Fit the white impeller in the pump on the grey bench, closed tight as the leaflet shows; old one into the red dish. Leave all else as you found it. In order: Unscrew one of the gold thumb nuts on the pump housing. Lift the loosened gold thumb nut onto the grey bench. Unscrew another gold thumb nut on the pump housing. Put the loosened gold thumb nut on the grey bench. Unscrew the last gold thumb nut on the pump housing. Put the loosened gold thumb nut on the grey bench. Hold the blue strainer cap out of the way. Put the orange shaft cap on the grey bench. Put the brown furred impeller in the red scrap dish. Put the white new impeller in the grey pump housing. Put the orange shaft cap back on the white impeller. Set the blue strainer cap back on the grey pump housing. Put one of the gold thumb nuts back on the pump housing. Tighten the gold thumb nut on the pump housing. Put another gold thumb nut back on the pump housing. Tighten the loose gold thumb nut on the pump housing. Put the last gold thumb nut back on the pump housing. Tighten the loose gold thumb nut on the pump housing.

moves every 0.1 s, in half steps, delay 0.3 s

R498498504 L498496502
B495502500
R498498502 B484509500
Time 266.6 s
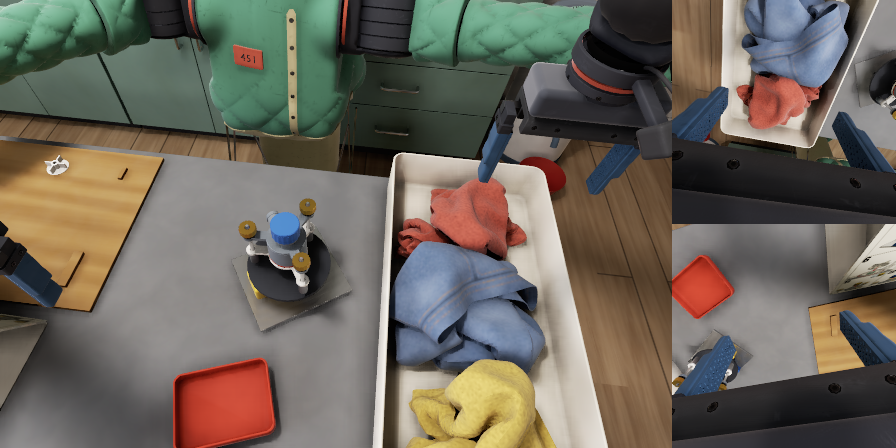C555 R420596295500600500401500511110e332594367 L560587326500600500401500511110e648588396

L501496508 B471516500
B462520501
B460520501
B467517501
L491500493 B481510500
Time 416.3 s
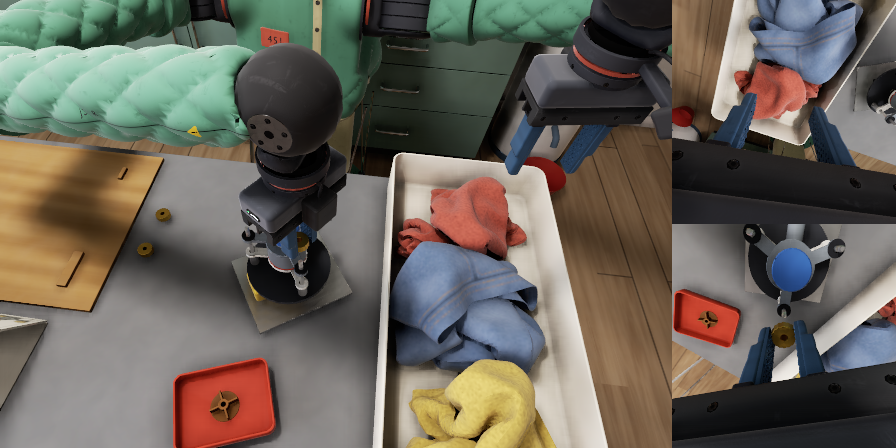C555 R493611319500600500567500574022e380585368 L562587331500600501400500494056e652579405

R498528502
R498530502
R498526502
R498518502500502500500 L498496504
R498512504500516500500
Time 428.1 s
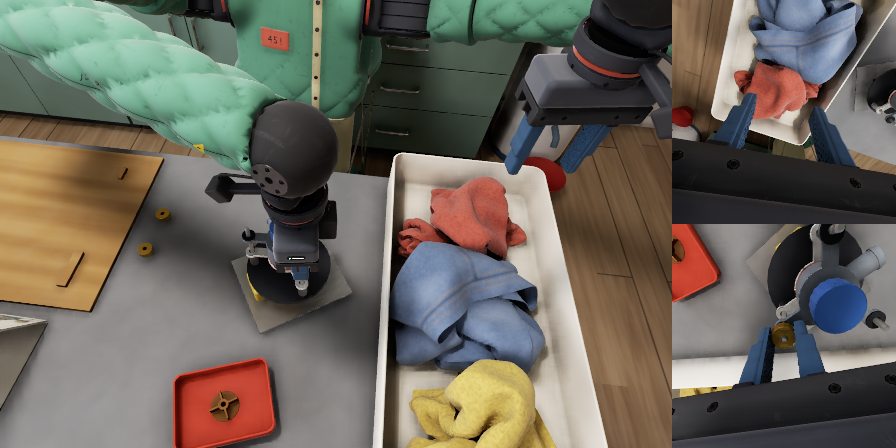C555 R493625319501600500496500600022e383550381 L562587331500600501400500494056e652579405

R498496504500456500500e505522484
R498496502500418500500
R500498502500396500500e496550474
R498498502500392500500
R500498504500390500500e498550476
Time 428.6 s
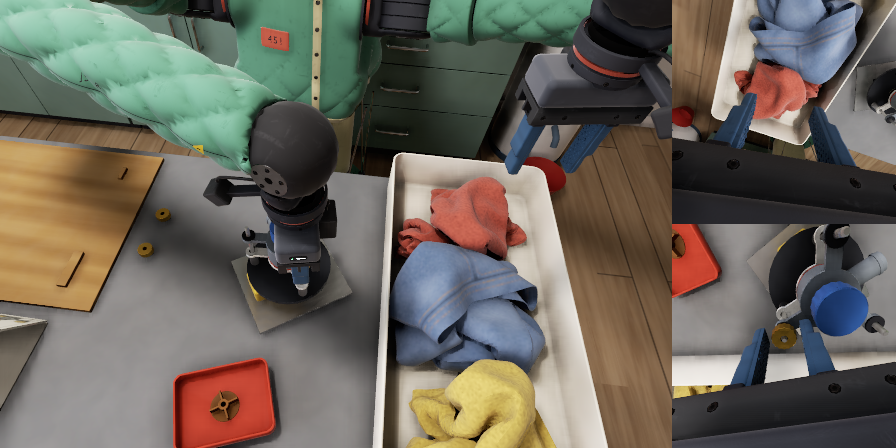C555 R493625319500600500484500599033e383551381 L562587331500600501400500494056e652579405

R498496504500392500500
R498496504500390500500e500544480
R498498502500390500500
R498498502498390500500e504542480
R498498502500392500500
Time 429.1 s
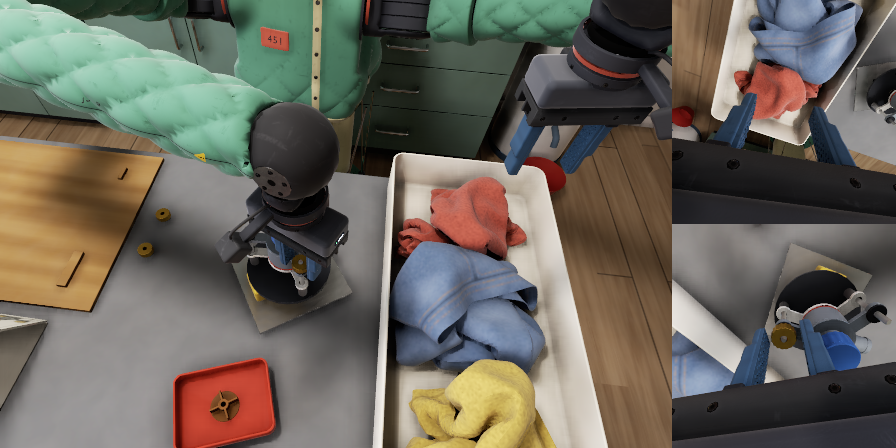C555 R493625319500600501410500545033e380562376 L562587331500600501400500494056e652579405

R498496502500388500500e506540482
R500498502500390500500
R500496502500390500500e505538484
R500498504500390500500
R498496502500390500500e507532487
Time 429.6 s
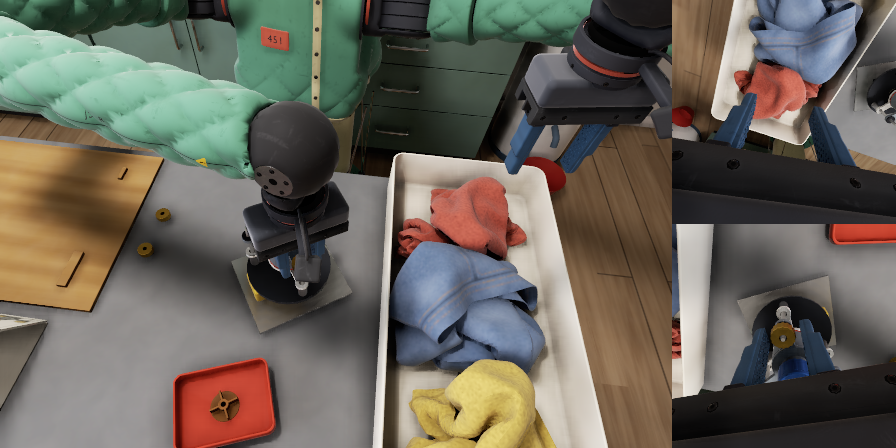C555 R493625319500600500413500450033e378571373 L562587331500600501400500494056e652579405

R498500502500390500500
R498496502498392500500
R500498504498390500500e507536487
R498498502500390500500
R500496502500392500500e513528487
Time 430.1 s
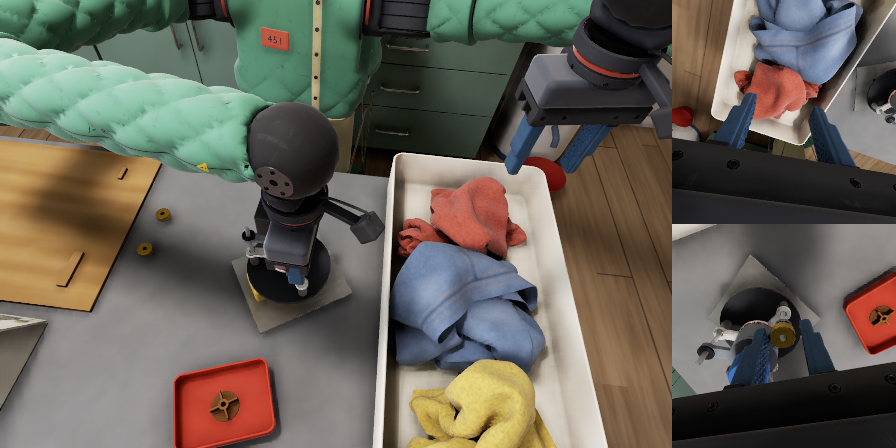C555 R493625318500600500493500400033e378578371 L562587331500600501400500494056e652579405

R500498502500390500500
R498496504498394500500e511526489
R498498504500404500500
R498498502500416500500e507522493
R498498502500438500500
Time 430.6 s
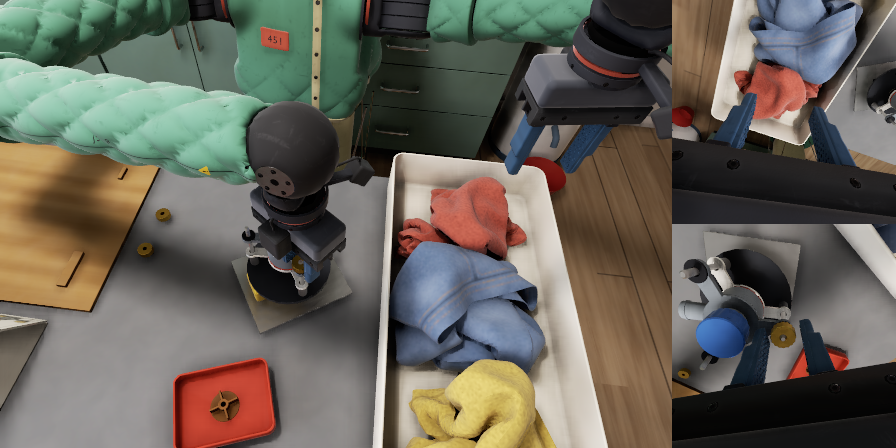C555 R493625318500600500579500439033e378585369 L562587331500600501400500494056e652579405

R498496502498456500500
R498496504500476500500
hold
hold
R500498502500500500467
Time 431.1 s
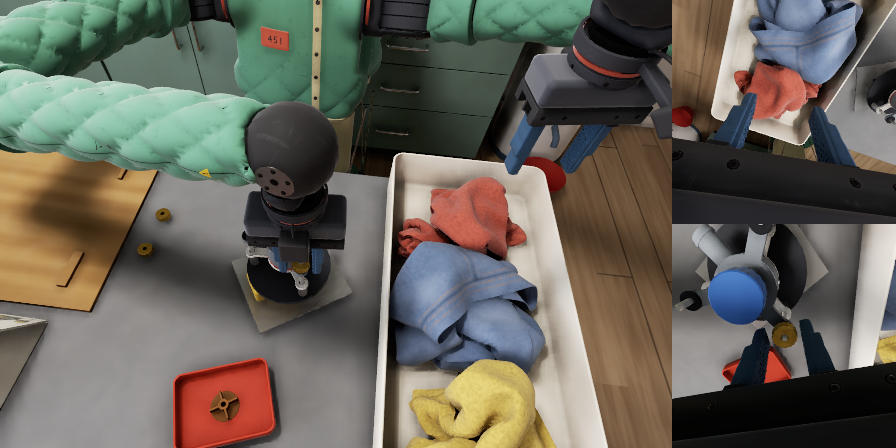C555 R493625318500600500600500500033e378589368 L562587331500600501400500494056e652579405

hold
hold
hold
R498498502498508500500
R498498502498544500500e506496499
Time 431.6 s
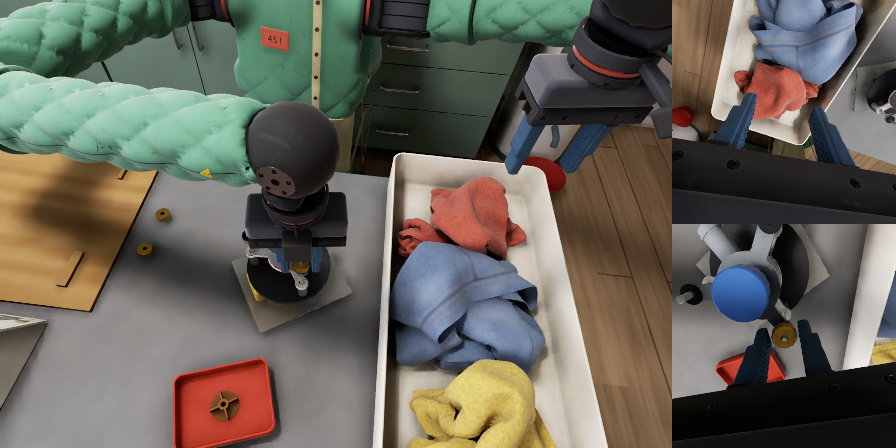C555 R493625319500600500600500505023e378589368 L562587331500600501400500494056e652579405

R498498502500584500500
R498498502500604500500e508484501
R498498502500610500500
R498498502500612500500e506482503
R498498502500612500500
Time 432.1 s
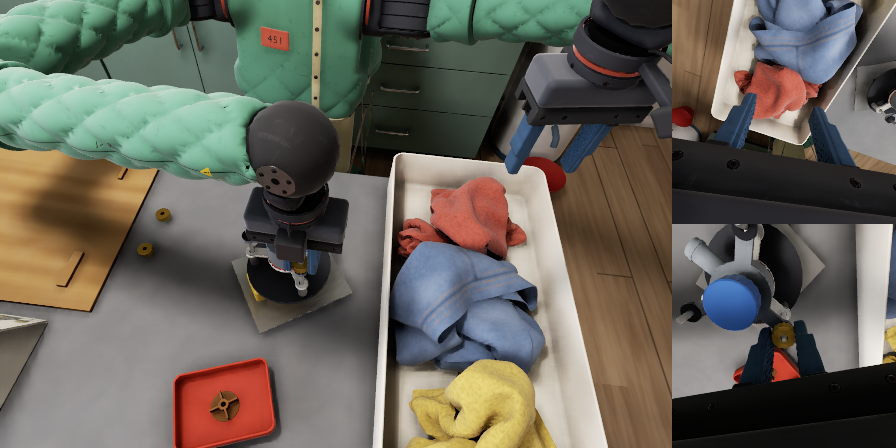C555 R493625319500600500597500475022e378588368 L562587331500600501400500494056e652579405

R498498502500608500500e510482501
R498498502500610500500
R498498502500608500500e508480503
R498498502500610500500
R498498502500612500500e510478503
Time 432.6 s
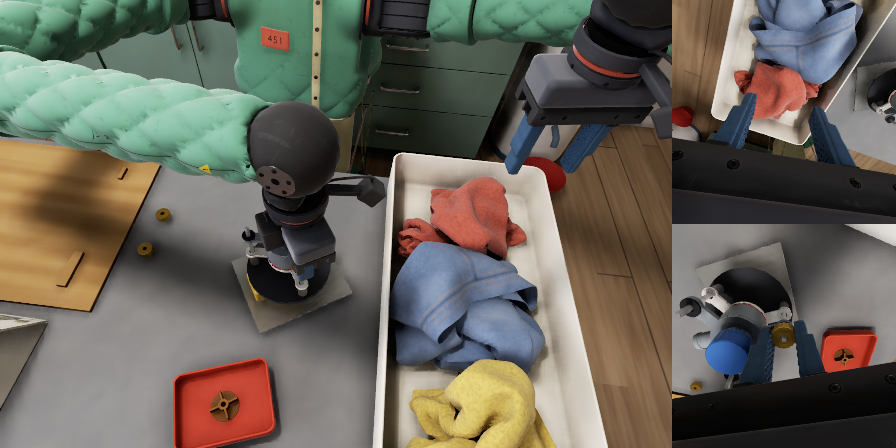C555 R493625319500600500533500405022e378582370 L562587331500600501400500494056e652579405

R498498502500608500500
R498498502500610500500e512478503
R498498502500610500500
R498498502500610500500e514474505
R498498502500612500500
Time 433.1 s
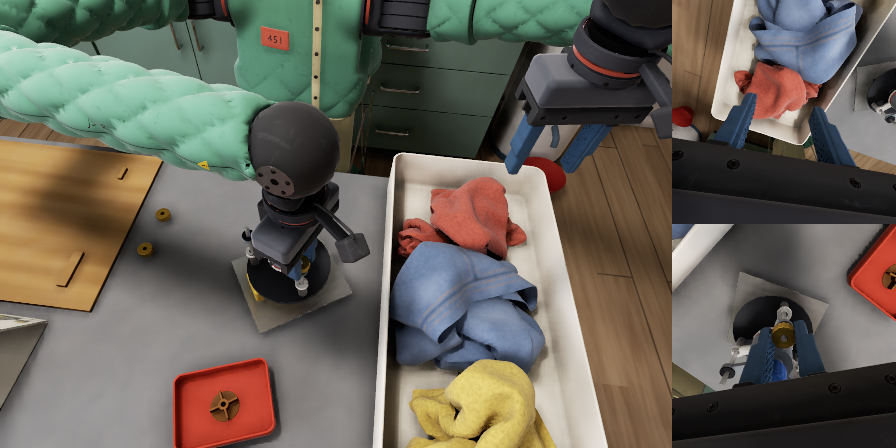C555 R493625319500600500440500420022e378575372 L562587331500600501400500494056e652579405

R498498502500610500500e516472505
R498498502500608500500
R498498502500610500500e518470506
R498498502500612500500
R498498502500612500500e519466508
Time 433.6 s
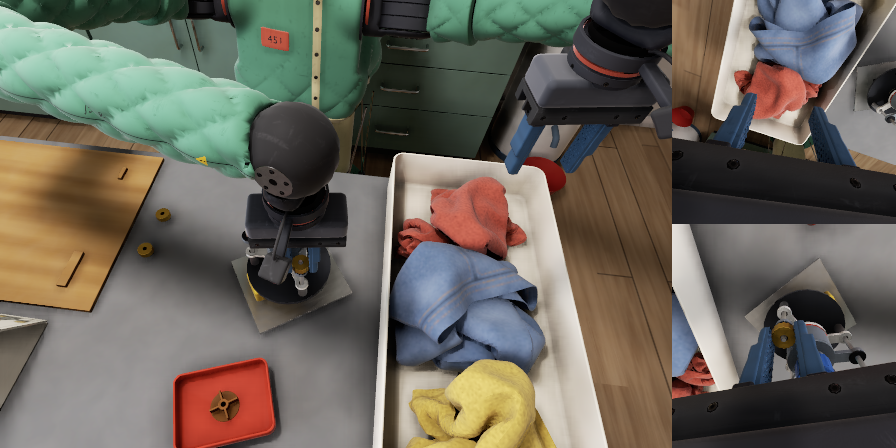C555 R493625319500600500400500506022e379566375 L562587331500600501400500494056e652579405

R498498502500610500500
R498498502500610500500e523466510
R498498502500602500500
R498498502500568500500
hold
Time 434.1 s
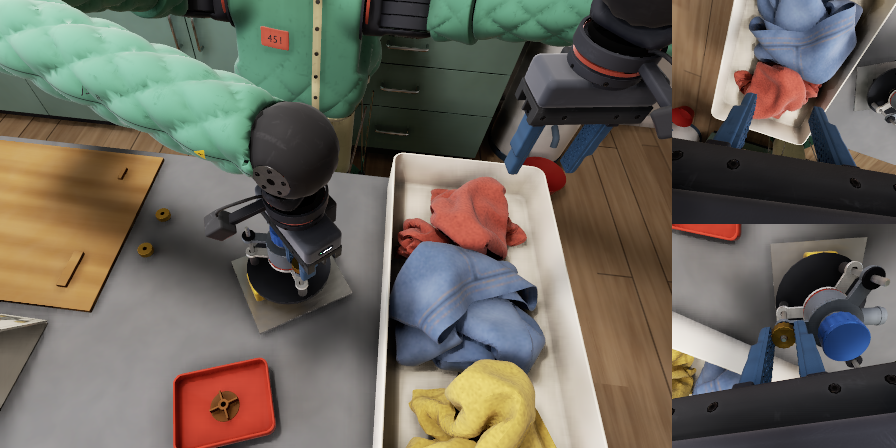C555 R493625319500600500449500586022e381556378 L562587331500600501400500494056e652579405

hold
hold
R498498502500500500514
R498498502500500500511
hold
